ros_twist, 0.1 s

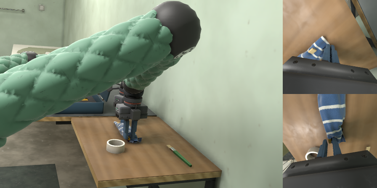R 687 181 29, 1 0 -100, 100 0 1, 17. L 741 370 15, -1 0 -100, 87 50 0, 3. Camera 215 -846 476, 43 87 -24, 90 -41 11

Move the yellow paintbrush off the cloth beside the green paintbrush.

right_twist: {linear: {x: -0.003, y: 0.003, z: 0.005}, angular: {x: 0.00, y: 0.00, z: 0.00}}
right_gripper: {position: 0.014}
left_twist: {linear: {x: 0.000, y: 0.000, z: 0.000}, angular: {x: 0.00, y: 0.00, z: 0.00}}
left_gripper: {position: 0.006}
